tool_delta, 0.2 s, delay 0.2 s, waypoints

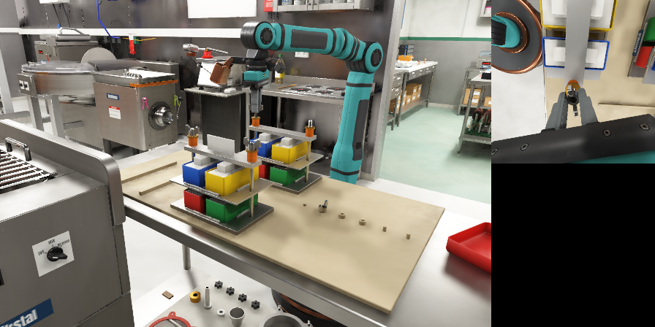R 37 230 1157, 0 100 0, -35 0 -94, 19. Base. Camera 465, 0 34 94, 100 -1 0

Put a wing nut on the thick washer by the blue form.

R500501509500500500481 B501500500
